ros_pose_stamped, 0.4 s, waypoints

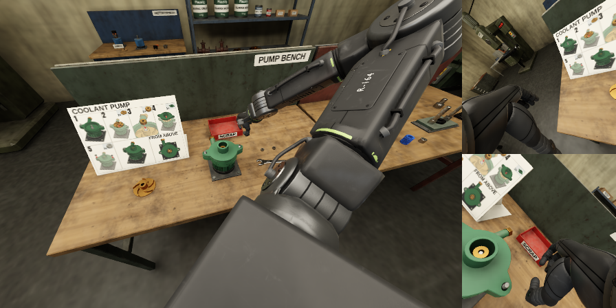R 345 -517 178, 1 -1 -100, 86 -51 2, 14, tips 14 21 90, 14 58 91, 5 37 63, -8 34 55, -18 33 50. L 559 102 305, 0 0 -100, -100 0 0, 81, tips 13 10 103, 18 -89 104, 3 -90 105, -11 -90 102, -24 -88 86. Base. Head -56 48. Camera 97 -67 599, 38 -56 -74, -83 -56 0
right_pose: {position: {x: 0.3450, y: -0.5167, z: 0.1783}, orientation: {x: 0.870, y: 0.493, z: 0.004, w: 0.007}}
right_gripper: {position: 0.0140}
right_thumb: {thumb_x: 0.0142, thumb_y: 0.0207, thumb_z: 0.0903}
right_index: {index_x: 0.0141, index_y: 0.0582, index_z: 0.0912}
right_middle: {middle_x: 0.0055, middle_y: 0.0365, middle_z: 0.0626}
right_ring: {ring_x: -0.0079, ring_y: 0.0341, ring_z: 0.0555}
right_little: {little_x: -0.0175, little_y: 0.0329, little_z: 0.0500}
left_pose: {position: {x: 0.5588, y: 0.1020, z: 0.3054}, orientation: {x: -0.707, y: 0.707, z: 0.001, w: 0.000}}
left_gripper: {position: 0.0806}
left_thumb: {thumb_x: 0.0126, thumb_y: 0.0103, thumb_z: 0.1033}
left_index: {index_x: 0.0177, index_y: -0.0891, index_z: 0.1042}
left_middle: {middle_x: 0.0033, middle_y: -0.0896, middle_z: 0.1052}
left_ring: {ring_x: -0.0106, ring_y: -0.0901, ring_z: 0.1021}
left_little: {little_x: -0.0237, little_y: -0.0879, little_z: 0.0857}
base: {forward: 0.0000, left: 0.0000, turn_left: 0.000}
head: {pan: -0.970, tilt: 0.830}

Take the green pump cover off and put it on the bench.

right_pose: {position: {x: 0.3885, y: -0.4300, z: 0.1734}, orientation: {x: 0.910, y: 0.415, z: -0.002, w: 0.002}}
right_gripper: {position: 0.0141}
right_thumb: {thumb_x: 0.0142, thumb_y: 0.0201, thumb_z: 0.0909}
right_index: {index_x: 0.0140, index_y: 0.0585, index_z: 0.0912}
right_middle: {middle_x: 0.0055, middle_y: 0.0366, middle_z: 0.0623}
right_ring: {ring_x: -0.0079, ring_y: 0.0342, ring_z: 0.0555}
right_little: {little_x: -0.0173, little_y: 0.0328, little_z: 0.0492}
left_pose: {position: {x: 0.5594, y: 0.1024, z: 0.3049}, orientation: {x: -0.707, y: 0.707, z: 0.002, w: 0.000}}
head: {pan: -0.969, tilt: 0.830}
